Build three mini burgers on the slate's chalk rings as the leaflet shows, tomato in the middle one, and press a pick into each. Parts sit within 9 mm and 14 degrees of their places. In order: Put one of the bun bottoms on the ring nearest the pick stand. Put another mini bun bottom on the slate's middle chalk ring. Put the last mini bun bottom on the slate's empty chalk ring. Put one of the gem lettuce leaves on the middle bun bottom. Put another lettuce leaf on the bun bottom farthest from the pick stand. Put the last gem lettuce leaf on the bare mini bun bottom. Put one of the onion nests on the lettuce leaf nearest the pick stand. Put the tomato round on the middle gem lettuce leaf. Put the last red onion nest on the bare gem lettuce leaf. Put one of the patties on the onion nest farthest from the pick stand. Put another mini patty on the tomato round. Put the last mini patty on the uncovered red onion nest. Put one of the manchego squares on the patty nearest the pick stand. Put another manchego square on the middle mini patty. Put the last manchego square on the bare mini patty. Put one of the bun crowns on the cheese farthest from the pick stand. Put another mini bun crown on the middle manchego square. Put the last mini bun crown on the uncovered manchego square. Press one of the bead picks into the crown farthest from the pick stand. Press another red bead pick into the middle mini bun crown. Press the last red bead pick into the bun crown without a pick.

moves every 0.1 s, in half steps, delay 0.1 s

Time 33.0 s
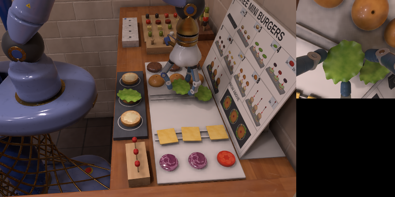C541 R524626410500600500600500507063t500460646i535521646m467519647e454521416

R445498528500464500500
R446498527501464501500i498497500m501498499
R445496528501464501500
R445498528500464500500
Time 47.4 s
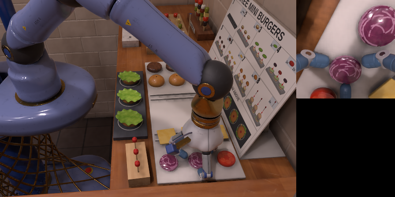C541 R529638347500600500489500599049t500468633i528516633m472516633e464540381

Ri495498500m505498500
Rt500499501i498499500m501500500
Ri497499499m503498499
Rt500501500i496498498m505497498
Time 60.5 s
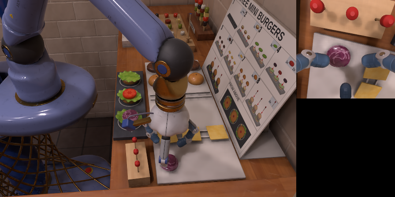C541 R510627347499600501522499598051t500466635i529517635m471517635e451526386

hold
R499500501499500499500
hold
R500504500
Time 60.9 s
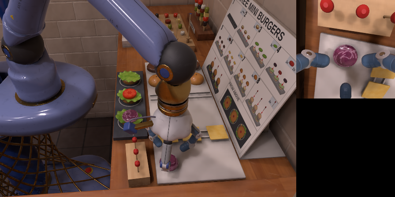C541 R511627345500600500524500597051t500466635i529517635m471517635e451526385

R500530500
R500556500e522518494
R500550500
R500532500
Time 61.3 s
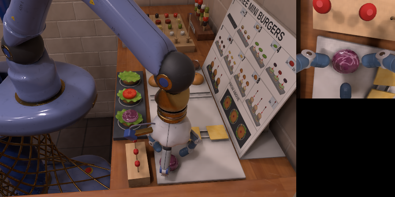C541 R511634345500600500524500597051t500466635i529517635m471517635e454528384

R499514499
Rt500499500
hold
hold
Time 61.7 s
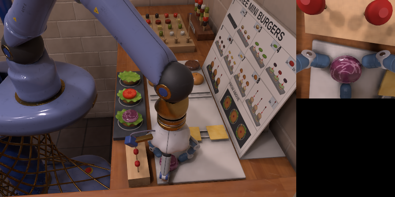C541 R511637345500600500524500597051t500467634i529517634m471517634e455530383

R500506500t500505498i496497498m504497498
R500508500
Ri496497499m504498499
Ri496497500m504498500
Rt500497502i499499500m501500500
Rt500500501i497498499m504498499
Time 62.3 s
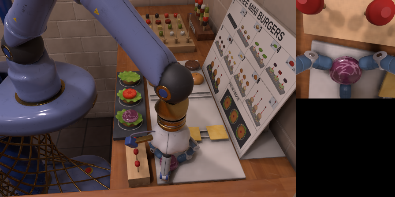C541 R511638345500600500524500597042t500471633i525514632m475514632e455530383

Rt500501500i496498498m504498498
Rt500503498i494497498m506497498
R500498500
R500490500
R500480500
R499472501
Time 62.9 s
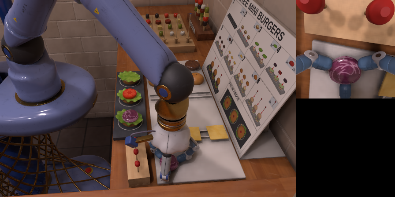C541 R511637345500600500524500597041t500471632i524514632m476514632e455530384

R500466500
R500460500
R500466500
hold
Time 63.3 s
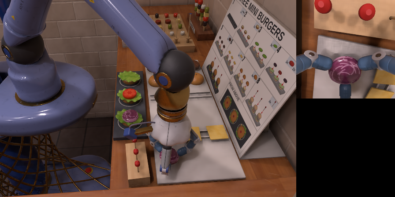C541 R511629345500600500524500597041t500471632i524514632m476514632e452526386

R500498500
hold
hold
R490498528
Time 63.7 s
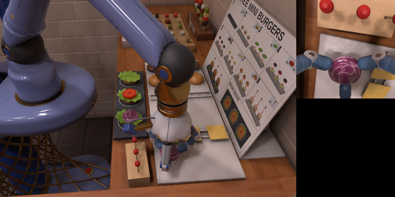C541 R511628345500600500524500597041t500471632i524514632m476514632e452526386

R481498560
R473496583
R468496593i495497498m505496498
R466496600
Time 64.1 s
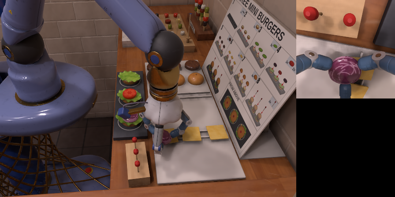C541 R506628359500600500524500597041t500471632i524514632m476513632e447521392

R465496601
R465496601
R465496601
R465496601
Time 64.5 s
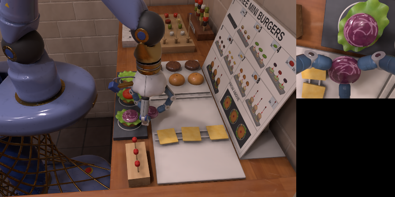C541 R498627382501600499524501597041t500470632i524513632m475513632e439514402

R465496601
R468496602
R466496603
R465496601
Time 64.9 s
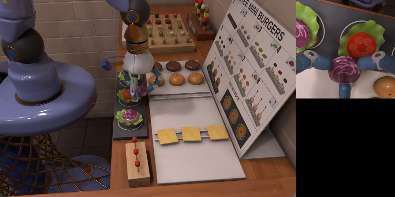C541 R490626407501600499524501597041t500470632i524513632m475513632e428510412

R466496600
R469502595
R473508583
R483522553
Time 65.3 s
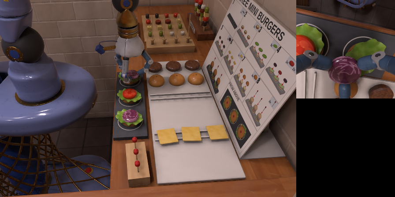C541 R482627428501600499524501597041t500470632i524513632m475513632e423509417

R494530524503500500500
R500522506
hold
hold
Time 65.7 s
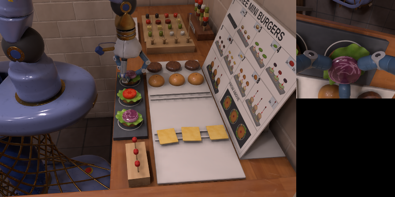C541 R481631431500600500524500597041t500470632i524513632m475513632e426510417

hold
Rt500503500i496496498
hold
Rt500502500i498498499m503498499
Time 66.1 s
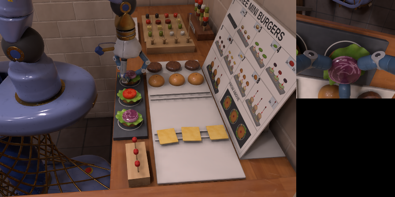C541 R482631431500600500524500597041t500470633i525512632m476512632e426509417

R501498501t500500499i499501500m499500500
R501496501t500499499i500501500m499501500
R500496500t500498499i501502500m498501500
R500488500500498500500t500498500i502501500m498501500
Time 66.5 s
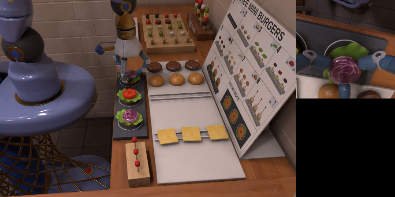C541 R482630431500600500524500597044t500469632i525514632m474513633e426509417

R501474501500496500500t500498501i503502500m498501500
R511462509500490500500i503502502m497502502
R522460521500482500500t500499502
R522472521500482500500m499502501
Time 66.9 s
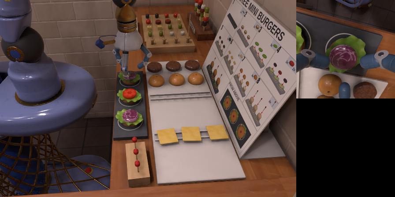C541 R484623433501600500516500599050t500467633i528516634m471515634e423509418

R512486511
Ri500501500
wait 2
Rt500498502i502501502m498502502
Rt500488509i511506509m489507509
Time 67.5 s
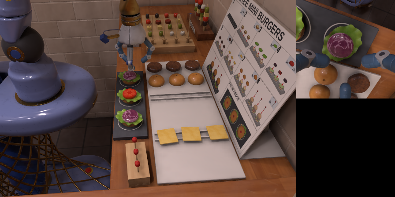C541 R486621435501600500512500599051t500466634i529517634m471516634e423509418

Rt500474513i526515513m474515513
Rt500463510i536521510m465521510
R500500500t500469504i531518503m470518503
Rt500480500m482510499
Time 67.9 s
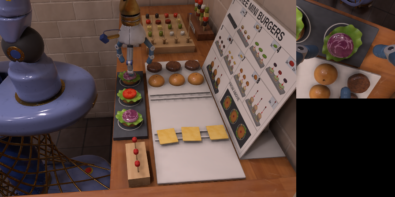C541 R486621435501600500512500599105t500441648i553531648m447531648e423509418

Rt500489498
hold
hold
hold
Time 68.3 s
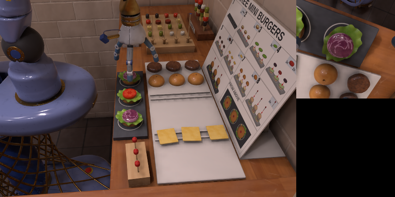C541 R486621435501600500512500599142t500419647i571541647m429541647e423509418

R508502506500496500500t500511500i495497500m505497500
R515502514500494500500t500513500i490494500m510495500
R520502520500492500500t500512500i490494500m510495500
R522502521500490500500t500507500i491495500m509495500
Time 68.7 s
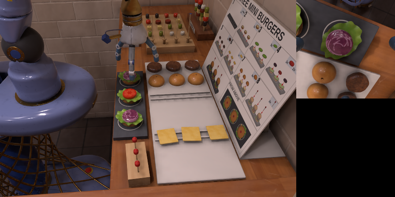C541 R487622436501600500510500600133t500428647i565538647m434538647e425509418

R526502523500488500500t500505500i491495500m509495500
R527504524500488500500t500504500i491495500m509495500
R528504526500488500500t500505500i491495500m509495500
R528504526500488500500t500506500i491494500m509495500
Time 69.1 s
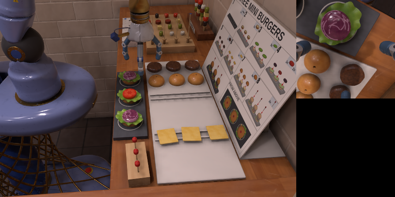C541 R493622441500600500501500600110t500436647i554531647m446532647e432511419

R527504524501488499500t500507500i491494500m509494500
R526502523501488499500t500508500i490494500m509494500
R523502522500488500500t500508500i490495500m510494500
R520504520500490500500t500508500i496498500m504498500
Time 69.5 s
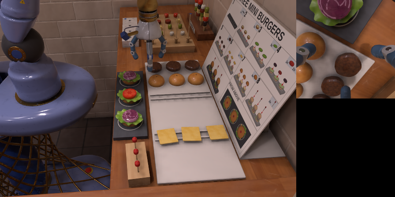C541 R499623447500600500492500600088t500444647i543524647m456525647e438513420

R518502517501494499500t500508500i495498500m505498500
R515500514501494499500t500509500m503498500
Rt500503500i494496499m506496499
R503500503t500510498i484491496m516490496
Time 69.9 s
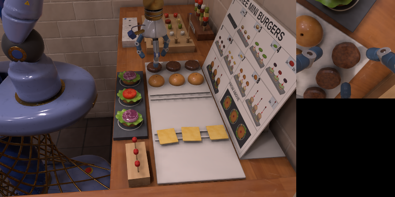C541 R503624451500600500485500599071t500454647i537521647m463522647e443515421

R500500500t500501500i499499500m501499500
Rt500502500i504502501m496503501
R500504500
R500524500
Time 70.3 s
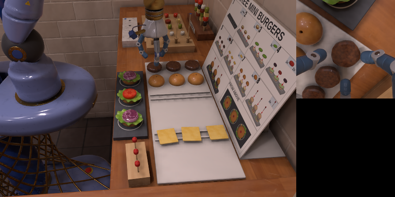C541 R503624451500600500485500599062t500459646i533519647m467519647e443515421

R501544501i502501500
R501542501
R500530500
R499516499
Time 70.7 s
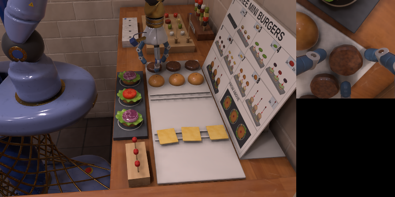C541 R504631451500600500485500599065t500459646i535520647m465521647e447517422

hold
hold
hold
Rt500505500i495497500m505497500
hold
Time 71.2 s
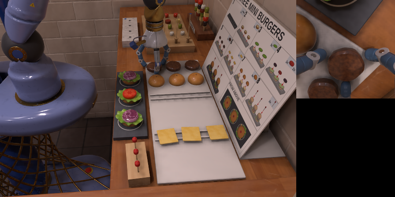C541 R503633451500600500485500599066t500459646i535520647m465521647e448518422

Rt500505500m505497500
Rt500505500i495497500m505497500
Rt500505500i495497500m505497500
Rt500501500i499499499m502499499
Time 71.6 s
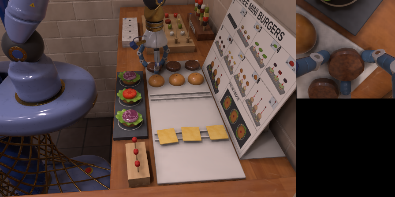C541 R503633451500600500485500599054t500465647i531518647m470518647e448518422

Rt500503499i495497498m505497498
hold
R500494500
R500482500
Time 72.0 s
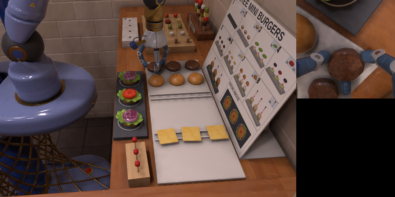C541 R503633451500600500485500599053t500465647i530517647m471517647e448518422

R500468500
R500454500
R500460500
R499480501
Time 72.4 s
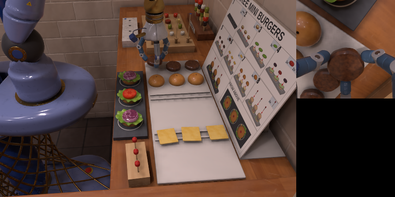C541 R504626451500600500485500599053t500465647i530517647m471517647e444516421

hold
R500500500
hold
R489498488
R470496470
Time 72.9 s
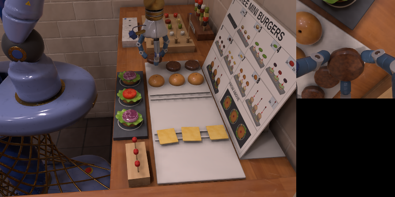C541 R503624451500600500485500599053t500465647i530517647m471517647e442515421

R449492452
R434488441
R430488437
R434490438
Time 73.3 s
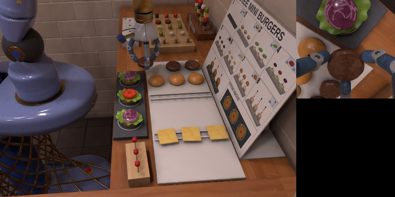C541 R493623442501600501485499599053t500465647i530517647m471517647e432511418

R449500452
R470516473
R489522488
hold
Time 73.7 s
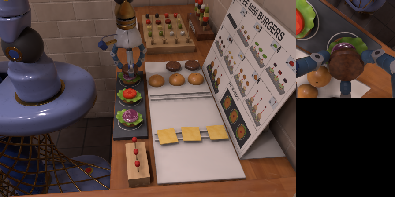C541 R482623432501600501485499599053t500465647i530517647m471517647e421508417

R499500499
hold
R500500500
Rt500502500i498499500m502499500
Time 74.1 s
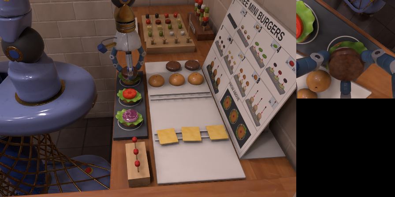C541 R482625431500600500485500599053t500465647i530517647m471517647e422509417

R500502500t500501500i499500500m501500500
Rt500499500i501500500m499500500
Rt500498500i502501500m498501500
R500490500t500497500i502501500m498501500
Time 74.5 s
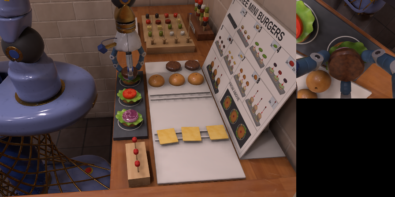C541 R482625431500600500485500599055t500464647i531518647m470518647e422509417

R500470500t500497500i503502500m497502500
R512460508t500496500i503502500m496503500
R537460520i503502500m496502500
R561476532
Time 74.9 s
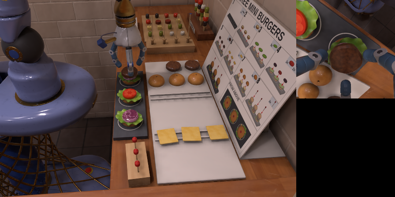C541 R483620432500600500485500599062t500461647i534519647m467519647e419508417

R573502539
R578516543
R581520543
R581520543
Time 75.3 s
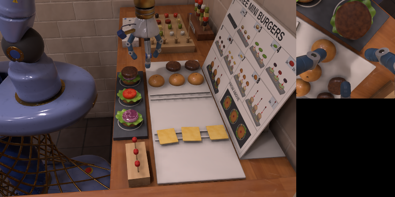C541 R498618440499600500485500599066t500459647i535520647m465520647e434511417

R581520543
R574518541500500497500
R562516533
R541510522
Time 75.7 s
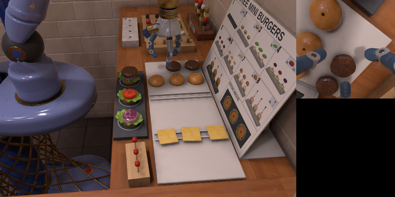C541 R516622449499600500485500599066t500459647i535520647m464520647e451520420

R519504510
hold
hold
R500524500
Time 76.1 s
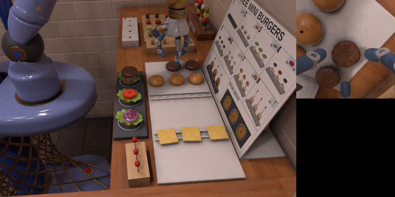C541 R521624452500600500485500599066t500459647i535520647m464520647e456523422

R501546501
R501544501
R500530500
R499516499
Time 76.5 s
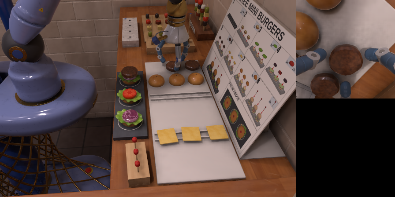C541 R522631453500600500485500599066t500459647i535520647m464520647e459525422

hold
hold
hold
Rt500505500i495498500m505497500
hold
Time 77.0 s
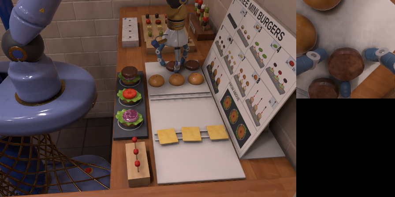C541 R521633452500600500485500599066t500459647i535520647m464520647e460526422

Rt500506500i495497500m505497500
R500500500t500506500i495497500m505497500
Rt500506500i495497500m505497500
Rt500502499i498499499m502499499
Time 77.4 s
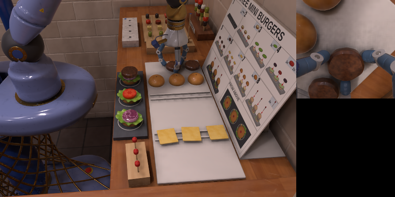C541 R521633452500600500485500599054t500466647i530518647m470517647e460526422

Rt500504498i495497498m505497498
hold
R500494500t500504499
R500482500i496497499
R500468500
R500454500
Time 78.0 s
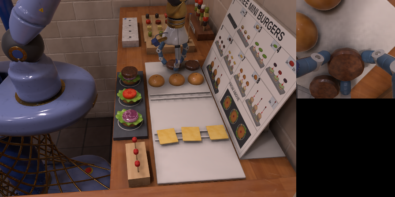C541 R522631452500600500485500599053t500466647i530518647m470517647e459525422

R499460499
R499480499
hold
hold
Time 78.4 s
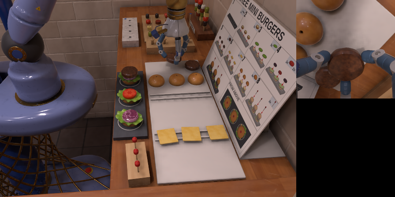C541 R521624452500600500485500599053t500466647i530518647m471517647e456523422

hold
R483496481
R464492457
R450488438
R440488427
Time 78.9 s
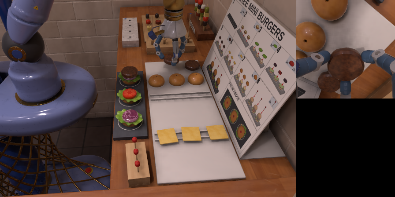C541 R516623446501600500485500599053t500466647i530518647m471517647e449518418

R438488424
R436486423
R436486420
R438486422
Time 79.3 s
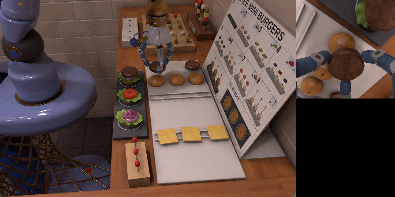C541 R504621431501600501485500599053t500466647i530518647m471517647e437513415

R436486423
R439490426
R444504432
R454518442
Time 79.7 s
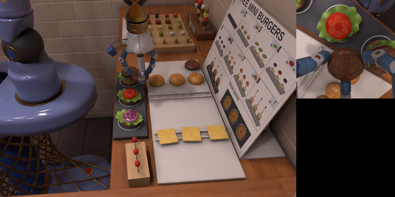C541 R488618412501600501485500599053t500466647i530518647m471517647e420508414

R475528466
R491532487
R497522497
hold
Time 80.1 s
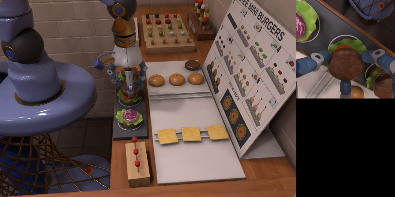C541 R483625406500600500485500599053t500466647i530518647m471517647e422509413

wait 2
Rt500503499i497498499m503498499
R500502500t500501500i499499500m501499500
Rt500499500i501500500m499500500
R501498499t500499500i501501500m499501500
